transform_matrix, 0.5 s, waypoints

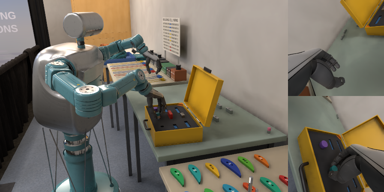R 515 -110 885, 13 -10 -99, 66 75 1, 12, tips 15 31 124, 21 59 125, 3 58 125. L 423 334 982, 0 0 -100, -100 0 0, 30, tips 15 -24 124, 21 -69 125, 4 -69 125. Base. Camera 684 -1172 1347, -20 92 -33, 98 20 -5
right matrix: -0.743 0.656 0.134 0.515 0.648 0.754 -0.102 -0.110 -0.168 0.011 -0.986 0.885; gripper: 0.012; thumb: 0.015 0.031 0.124; index: 0.021 0.059 0.125; middle: 0.003 0.058 0.125
left matrix: 0.001 -1.000 -0.003 0.423 -1.000 -0.001 -0.002 0.334 0.002 0.003 -1.000 0.982; gripper: 0.030; thumb: 0.015 -0.024 0.124; index: 0.021 -0.069 0.125; middle: 0.004 -0.069 0.125
base: 0.000 0.000 0.000

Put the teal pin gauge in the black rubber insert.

right matrix: -0.753 0.657 0.020 0.517 0.657 0.753 -0.007 -0.111 -0.020 0.008 -1.000 0.882; gripper: 0.000; thumb: 0.015 0.040 0.121; index: 0.020 0.053 0.123; middle: 0.004 0.054 0.123
left matrix: -0.002 -1.000 0.003 0.424 -1.000 0.002 -0.002 0.333 0.002 -0.003 -1.000 0.982; thumb: 0.015 -0.025 0.124
